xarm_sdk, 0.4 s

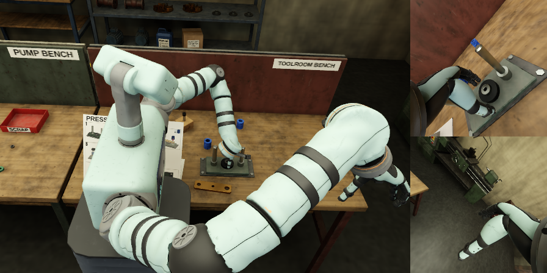R 507 -241 616, 0 0 -100, 100 0 0, 81, tips 13 -10 103, 18 89 104, 3 90 105. L 322 366 74, 0 0 -100, -1 -100 0, 61, tips 13 -2 104, 18 -76 105, 3 -76 106. Base. Camera 176 -603 1083, 3 74 -67, 100 0 4
right.set_servo_cartesian([507.1, -240.9, 615.8, 179.9, -0.1, 90.0])
right.set_gripper_position(850)
right.move_thumb(12.6, -10.3, 103.3)
right.move_index(17.8, 89.0, 104.3)
right.move_middle(3.4, 89.6, 105.3)
left.set_servo_cartesian([321.8, 365.6, 73.6, 179.8, -0.1, -0.8])
left.set_gripper_position(647)
left.move_thumb(12.8, -2.4, 104.4)
left.move_index(18.1, -76.3, 105.3)
left.move_middle(3.3, -76.3, 105.5)
base.move(0.0, 0.0, 0.0)

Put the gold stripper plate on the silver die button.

right.set_servo_cartesian([507.5, -241.4, 615.6, 179.9, -0.1, 90.0])
left.set_servo_cartesian([316.4, 327.2, 73.9, 179.9, 0.0, -2.4])
left.set_gripper_position(649)
left.move_thumb(12.8, -2.1, 104.4)
left.move_index(18.1, -76.5, 105.3)
left.move_middle(3.3, -76.6, 105.5)
